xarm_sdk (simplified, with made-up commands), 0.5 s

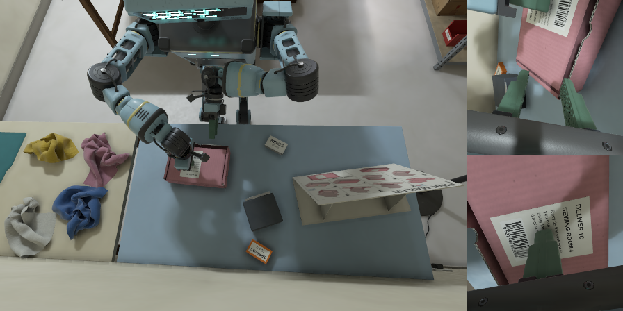R 574 -49 90, 1 0 -100, 100 -1 1, 0. L 469 35 146, 76 -2 -65, -65 1 -76, 40. Base. Camera 845 197 980, -33 -9 -94, -9 99 -6
right.set_servo_cartesian([574.3, -49.1, 90.5, 179.7, -0.2, 89.2])
right.set_gripper_position(0)
left.set_servo_cartesian([468.6, 35.2, 146.4, -130.3, -0.1, -91.1])
left.set_gripper_position(309)
base.move(0.0, 0.0, 0.0)

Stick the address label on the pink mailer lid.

right.set_servo_cartesian([573.3, -49.0, 74.8, 180.0, -0.3, 89.2])
left.set_servo_cartesian([490.6, 147.3, 164.2, -144.5, 0.2, -91.4])
left.set_gripper_position(464)
base.move(-0.1, 0.2, 0.0)
